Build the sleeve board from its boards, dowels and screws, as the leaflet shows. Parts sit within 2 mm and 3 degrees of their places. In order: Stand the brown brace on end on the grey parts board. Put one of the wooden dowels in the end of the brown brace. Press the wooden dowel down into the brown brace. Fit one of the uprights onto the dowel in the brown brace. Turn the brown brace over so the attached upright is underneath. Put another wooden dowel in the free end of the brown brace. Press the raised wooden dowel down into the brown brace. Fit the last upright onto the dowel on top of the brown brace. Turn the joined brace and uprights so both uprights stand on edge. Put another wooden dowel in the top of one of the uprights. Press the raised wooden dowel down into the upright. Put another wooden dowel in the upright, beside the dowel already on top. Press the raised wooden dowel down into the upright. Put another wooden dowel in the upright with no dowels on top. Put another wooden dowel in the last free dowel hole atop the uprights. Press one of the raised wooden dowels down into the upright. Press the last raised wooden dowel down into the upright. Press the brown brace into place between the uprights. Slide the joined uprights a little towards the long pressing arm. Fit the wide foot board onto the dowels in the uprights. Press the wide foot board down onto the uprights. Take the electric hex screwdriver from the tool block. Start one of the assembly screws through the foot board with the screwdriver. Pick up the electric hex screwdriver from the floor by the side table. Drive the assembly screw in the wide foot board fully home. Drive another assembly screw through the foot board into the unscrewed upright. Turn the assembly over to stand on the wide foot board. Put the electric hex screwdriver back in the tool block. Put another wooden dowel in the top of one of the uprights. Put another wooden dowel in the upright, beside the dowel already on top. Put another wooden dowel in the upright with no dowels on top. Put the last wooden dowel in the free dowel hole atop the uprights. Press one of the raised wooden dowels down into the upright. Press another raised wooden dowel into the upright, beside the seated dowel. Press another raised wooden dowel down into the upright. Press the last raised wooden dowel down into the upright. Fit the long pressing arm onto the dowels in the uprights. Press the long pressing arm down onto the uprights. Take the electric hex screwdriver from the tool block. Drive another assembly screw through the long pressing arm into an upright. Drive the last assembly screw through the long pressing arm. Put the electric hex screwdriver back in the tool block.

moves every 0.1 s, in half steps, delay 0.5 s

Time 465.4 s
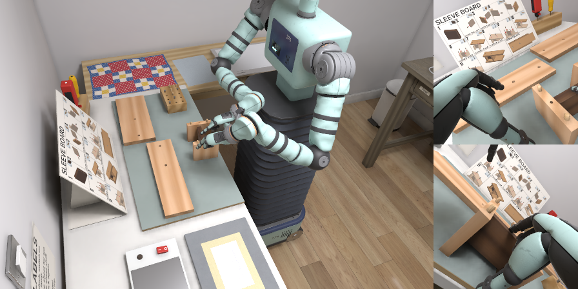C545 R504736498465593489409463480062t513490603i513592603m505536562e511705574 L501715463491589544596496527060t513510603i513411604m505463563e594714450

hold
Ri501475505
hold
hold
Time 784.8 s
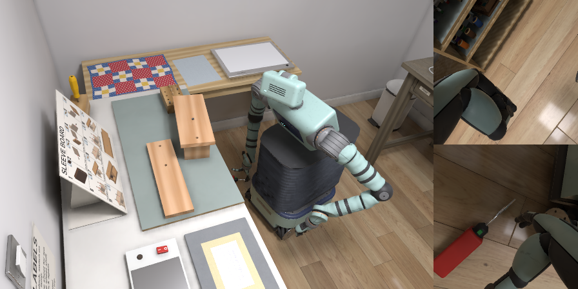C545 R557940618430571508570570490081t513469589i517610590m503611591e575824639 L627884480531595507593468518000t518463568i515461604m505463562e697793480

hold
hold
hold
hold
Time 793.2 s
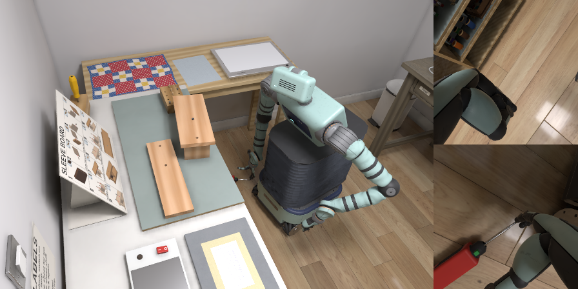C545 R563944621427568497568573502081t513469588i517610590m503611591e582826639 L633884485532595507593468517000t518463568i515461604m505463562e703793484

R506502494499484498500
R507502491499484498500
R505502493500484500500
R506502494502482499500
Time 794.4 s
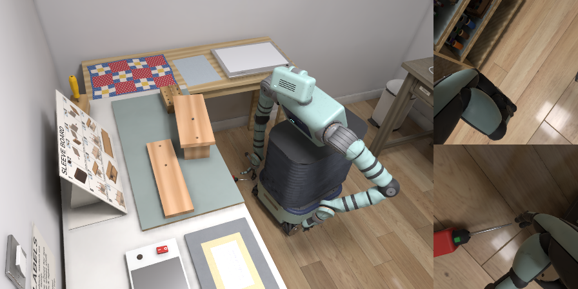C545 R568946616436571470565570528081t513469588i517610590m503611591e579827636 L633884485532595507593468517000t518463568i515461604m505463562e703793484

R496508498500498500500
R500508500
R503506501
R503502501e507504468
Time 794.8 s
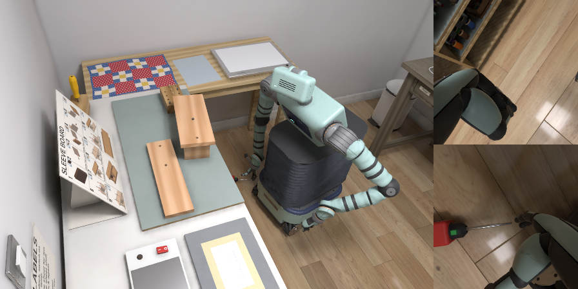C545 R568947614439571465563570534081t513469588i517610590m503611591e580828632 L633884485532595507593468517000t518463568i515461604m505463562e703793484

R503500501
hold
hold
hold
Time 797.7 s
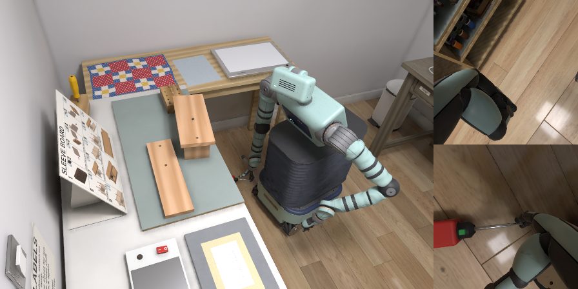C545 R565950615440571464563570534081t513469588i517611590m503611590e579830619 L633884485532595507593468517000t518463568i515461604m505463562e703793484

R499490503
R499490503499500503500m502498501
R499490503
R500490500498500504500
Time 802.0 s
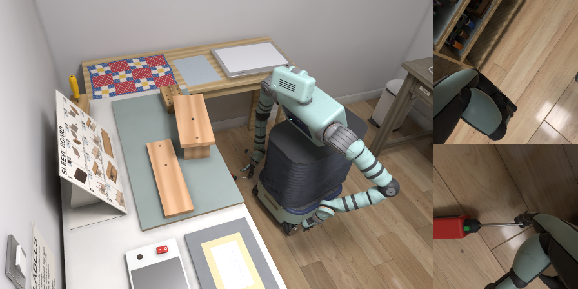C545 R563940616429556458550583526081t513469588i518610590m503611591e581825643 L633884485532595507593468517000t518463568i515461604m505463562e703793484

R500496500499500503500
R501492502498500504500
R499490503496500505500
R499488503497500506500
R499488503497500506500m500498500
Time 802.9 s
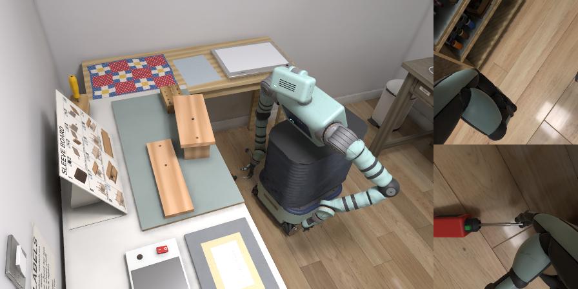C545 R563938617427553456547585525081t513469588i518610589m504611591e582824644 L633884485532595507593468517000t518463568i515461604m505463562e703793484

R498488501497500506500m501500500
R498488501497500506500
R499488503495500507500
R499488503495500507500i500500501
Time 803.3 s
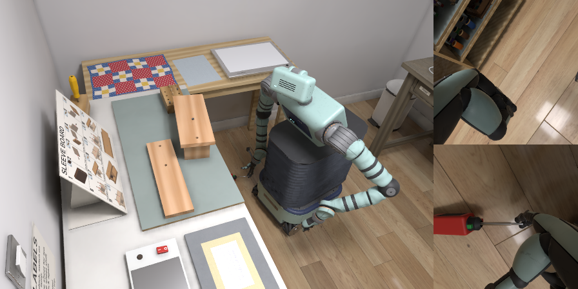C545 R563936617425548455543588522081t513469588i518610589m503610591e582823646 L633884485532595507593468517000t518463568i515461604m505463562e703793484

R500488504497500506500m500500501
R499488505497498506500i500499501
R496488505494498506500
R496488505494500506500
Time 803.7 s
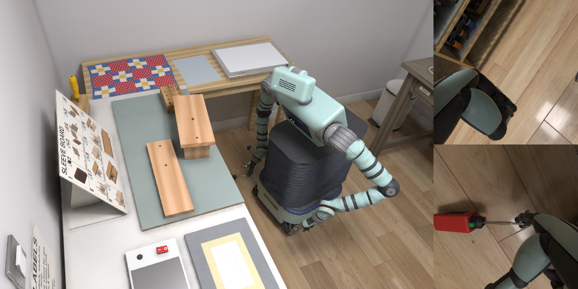C545 R563933618422543454538590519081t513469588i518610589m503610590e583823648 L633884485532595507593468517000t518463568i515461604m505463562e703793484

R497490502497500506500
R498490501497500506500
R499488503497500506500
R498486504495500507500
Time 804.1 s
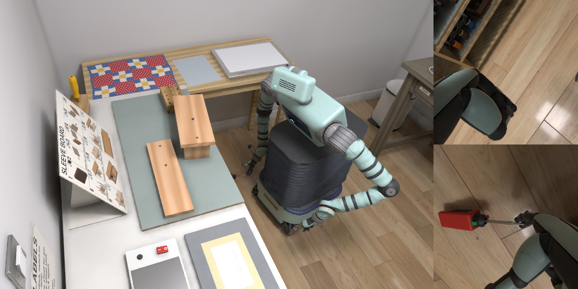C545 R562931619421537452534593516081t513469588i518610590m503611591e583822649 L633884485532595507593468517000t518463568i515461604m505463562e703793484

R497488502495500507500
R497488502497500506500m501500500
R496488505496500505500
R496490505496500505500
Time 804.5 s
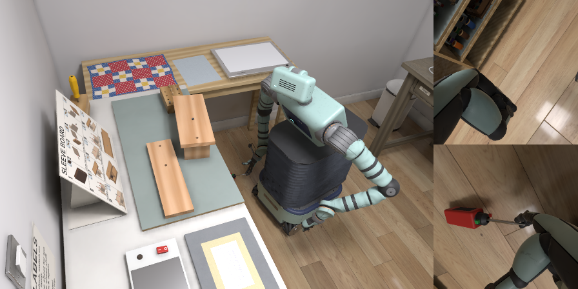C545 R562929619419533451530594514081t513469588i518610590m503611591e584821650 L633884485532595507593468517000t518463568i515461604m505463562e703793484

R495490503497500506500m501499500
R497488502497500506500
R498490504
R497492502499500503500
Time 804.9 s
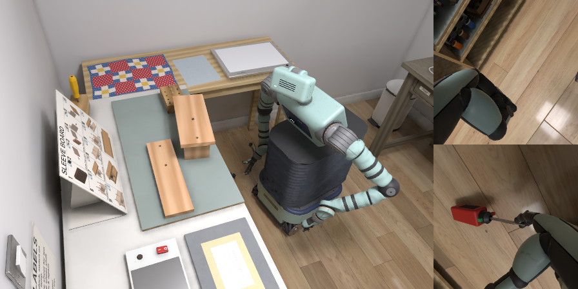C545 R560926620418527450525596510081t513469588i518610590m504611591e584821651 L633884485532595507593468517000t518463568i515461604m505463562e703793484

hold
hold
hold
hold
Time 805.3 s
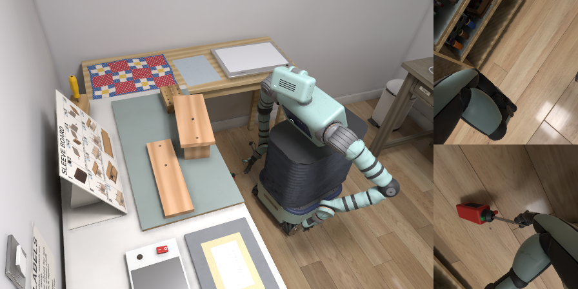C545 R560925620417524450522597509081t513469588i518610590m504611591e584820652 L633884485532595507593468517000t518463568i515461604m505463562e703793484

Ri499500500m500500501
hold
hold
Rm500499500
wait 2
Rm500499500
R498496501498500501500
R497496502
R492496502499500503500
R490494503
R490494503499500503500
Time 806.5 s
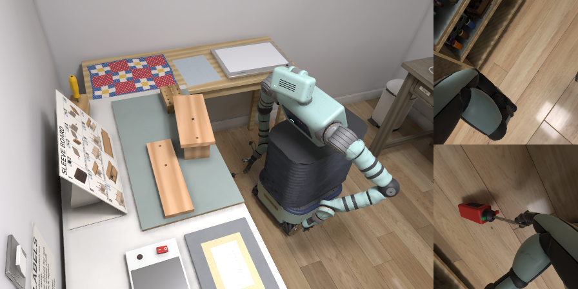C545 R559924620417523450521597509081t513469588i518610590m503611591e584820652 L633884485532595507593468517000t518463568i515461604m505463562e703793484

R489496502m501499500
R489496502498500501500i501500500
R489494502497500502500
R489494502
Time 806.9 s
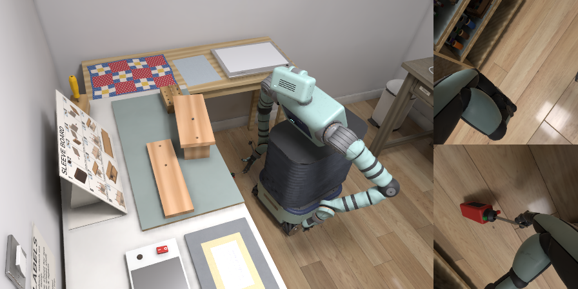C545 R558923621416521450520598508081t513469588i517610590m503610591e584820652 L633884485532595507593468517000t518463568i515461604m505463562e703793484

R490494503499500503500m502500501
R489496504m502501501
R488496503i499499500
R489494502499500503500
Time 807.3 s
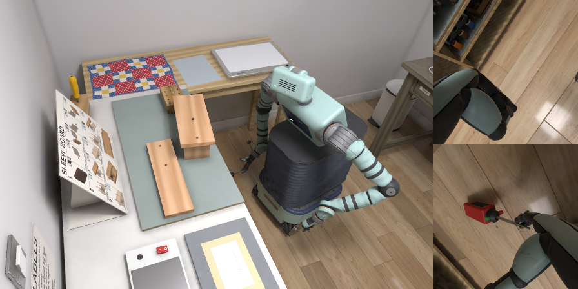C545 R556923621416520449519598507081t513469588i518610589m503610590e583820653 L633884485532595507593468517000t518463568i515461604m505463562e703793484

R489494502
R491494501m500499500
R492494502
R492494502498502501500
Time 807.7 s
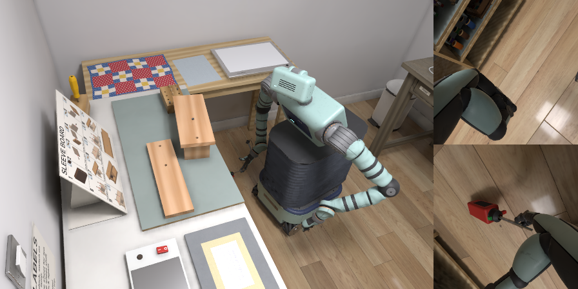C545 R553922622416519449518598506081t513469588i518610589m504611591e581820653 L633884485532595507593468517000t518463568i515461604m505463562e703793484

R489494502498504501500
R489494502500504500500
R491492501m500499500
R491492501500502500500
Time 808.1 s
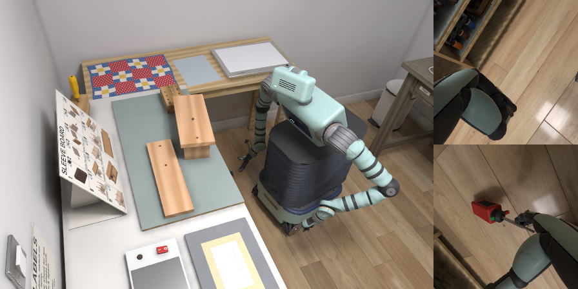C545 R551922622416518449517598506081t513469588i518610589m504611591e580819654 L633884485532595507593468517000t518463568i515461604m505463562e703793484

R494496501
R497498502501502502500
hold
hold
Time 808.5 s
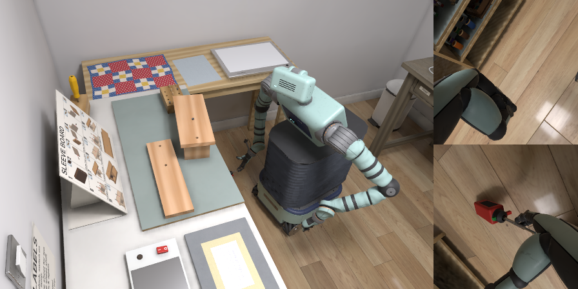C545 R548920622414518451517598505081t513469588i518610589m504611591e580818655 L633884485532595507593468517000t518463568i515461604m505463562e703793484

hold
hold
Rm500500501
hold
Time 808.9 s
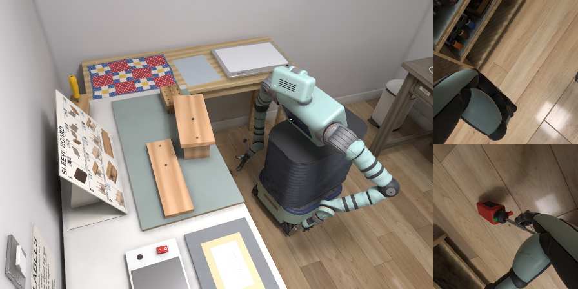C545 R548920622414518453517598506081t513469588i518610589m504610591e580818655 L633884485532595507593468517000t518463568i515461604m505463562e703793484

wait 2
R502496503 B501501500
R502496508m500499500 B502502500
R502498511 B504504500
R504498514 B505505500
R504498519 B506506500
R505498520 B507508500
R506496522 B509509500
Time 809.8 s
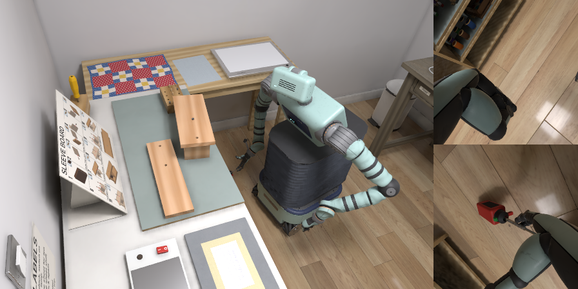C545 R548920623414518453517598506081t513469588i518610589m503611591e580818655 L633884484532595507593468517000t518463568i515461604m505463562e703793483

R505496525 B510509500
R505498527 B510510500
R506498529 B510510499
R507498531 B511511499
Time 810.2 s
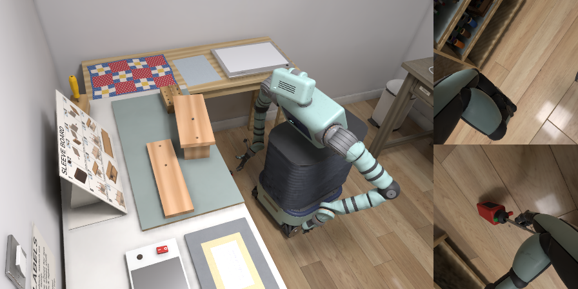C545 R548920623414518452517598505081t513469588i518610589m503611591e579818652 L632884480532595507593468517000t518463568i515461604m505463562e702793479

R508498530 B511511500
R507496528 B511511500
R506498529 B511511500
R507498528 B510510500
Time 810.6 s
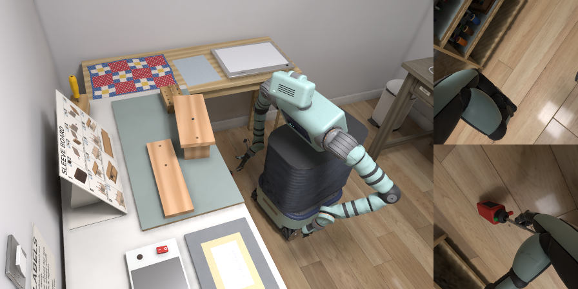C545 R548920623414518453517598506081t513469588i518610589m503611591e578817647 L630884474532595507593468517000t518463568i515461604m505463562e701793473

R507498528m501500500 B510510500
R506498526 B509509500
R506498522 B508508500
R504498519 B508508500
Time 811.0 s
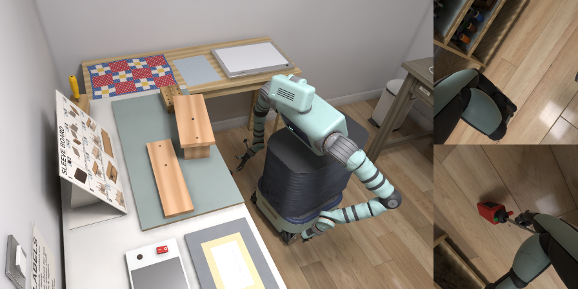C545 R548920623414518452517598506081t513469588i518610589m503611591e577817640 L628884467532595507593468517000t518463568i515461604m505463562e699793467

R503498517 B507507500
R504498514 B505505500
R502498511i500500501 B504503500
R501498506 B502502500
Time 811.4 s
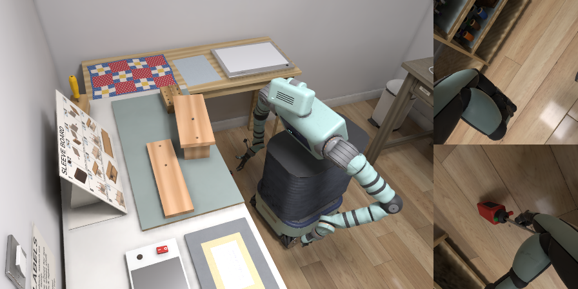C545 R548920623414518452517598506081t513469588i518610589m503611591e577818633 L627884462532595507593468517000t518463568i515461604m505463562e698793461

hold
hold
Rm501499501
hold
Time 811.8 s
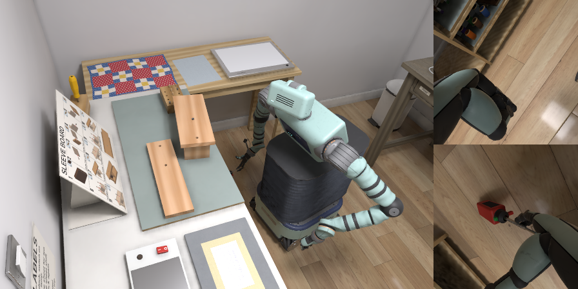C545 R548920622414518453517598506081t513469588i518610589m503611591e576818629 L626884458532595507593468517000t518463568i515461604m505463562e697793458

hold
hold
R498496501
R496494500500502500500
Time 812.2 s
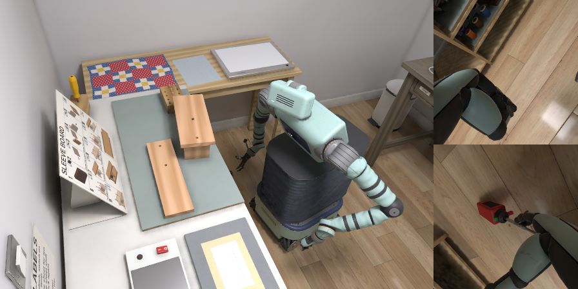C545 R548920622414518453517598506081t513469588i518610590m504611591e577818629 L627884458532595507593468517000t518463568i515461604m505463562e697793457

R494492501500504500500
R495492503500504500500
R494492501500504500500m500500499
R493490500500504500500
R491490501498504501500
R491490501498504501500
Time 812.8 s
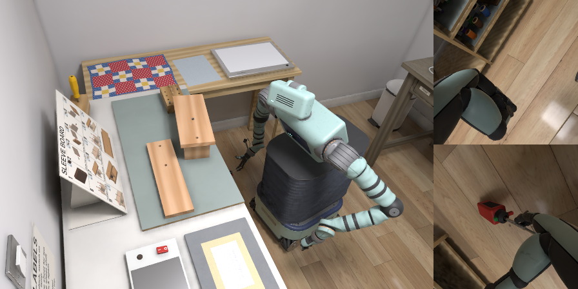C545 R547920622413518454517598506081t513469588i518610590m504610591e576817631 L627884458532595507593468517000t518463568i515461604m505463562e697793457

R491490501500504500500i500500499
R491492501500506500500
R492492502m500499501
R492490502501504502500
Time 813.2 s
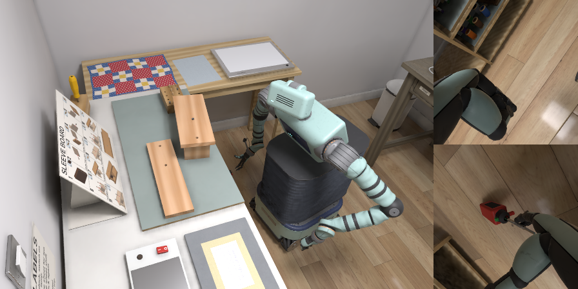C545 R545918623412518457518598505081t513469589i518610590m504611590e575815633 L627884458532595507593468517000t518463568i515461604m505463562e697793457

R491492501501506502500
R491492501498506501500i500500501
R491492501498504501500
R492492502500504500500
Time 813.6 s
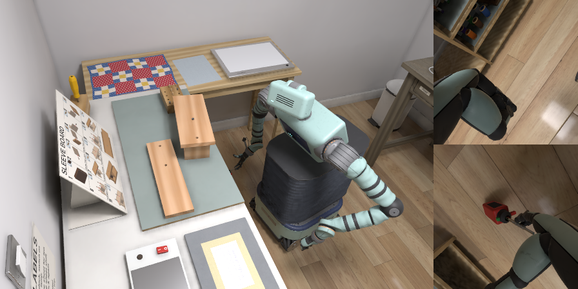C545 R543917623410518460518598504081t513469589i518610589m504611590e574813636 L627884458532595507593468517000t518463568i515461604m505463562e697793457

R492492502500506500500
R492492502500506500500
R491492501500504500500m500500501
R491492501500504500500
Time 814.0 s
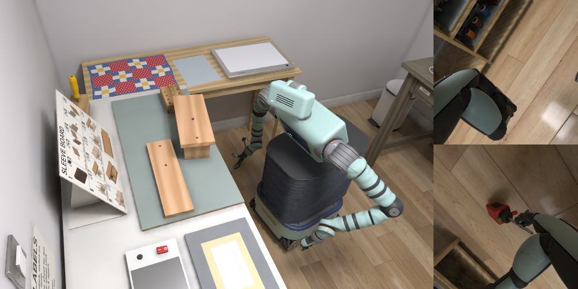C545 R541916623409517463517598503081t513469588i518611589m503610591e574812637 L627884458532595507593468517000t518463568i515461604m505463562e697793457

R491494501500506500500
R489494502m500500499
R491492501499504503500
R491492501498506501500
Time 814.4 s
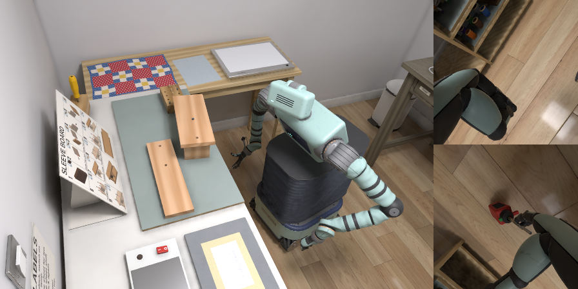C545 R539914624407518467518598503081t513469588i518610590m503610591e574811639 L627884458532595507593468517000t518463568i515461604m505463562e697793457

R491494501500506500500
R490494503
R490492503500504500500
R492492502
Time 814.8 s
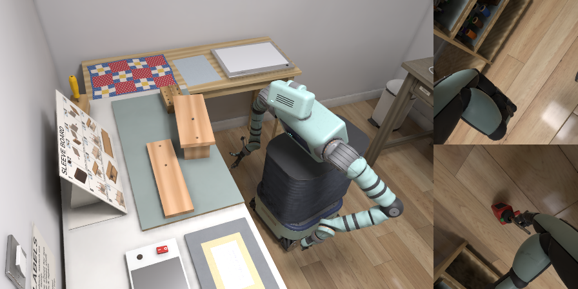C545 R537913624406518470518598502081t513469588i518610590m503610591e573810640 L627884458532595507593468517000t518463568i515461604m505463562e697793457

R491494501500504500500
R491494501
R490494503500502500500
R490494503498504501500
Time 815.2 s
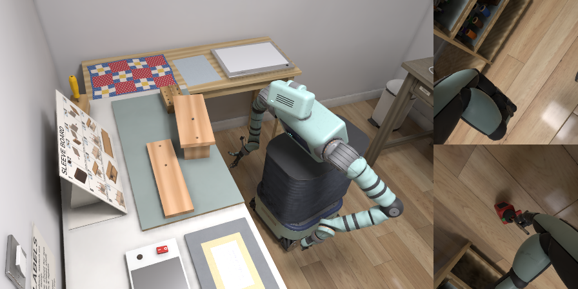C545 R534912625405518475518598501081t513469588i518610590m503611590e573809641 L627884458532595507593468517000t518463568i515461604m505463562e697793457

R489494502
R491494501501502502500
R494494501
R497496502500502500500
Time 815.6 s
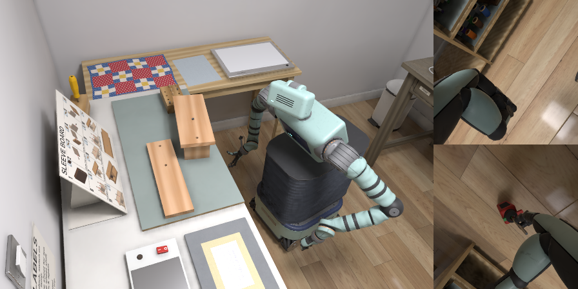C545 R532911625405518476518598501081t513469588i518610590m503611590e572808642 L627884458532595507593468517000t518463568i515461604m505463562e697793457

hold
hold
Rm501500501
hold
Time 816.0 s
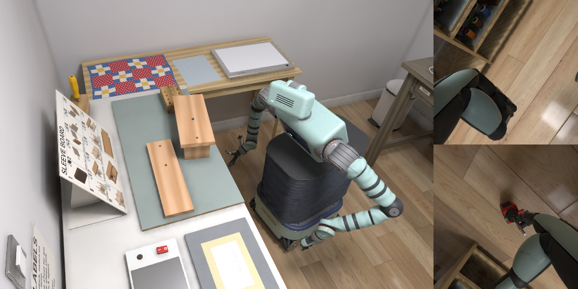C545 R530911625404517479518598501081t513469588i518610590m503611590e572808642 L627884458532595507593468517000t518463568i515461604m505463562e697793457

hold
hold
hold
hold
R498496501
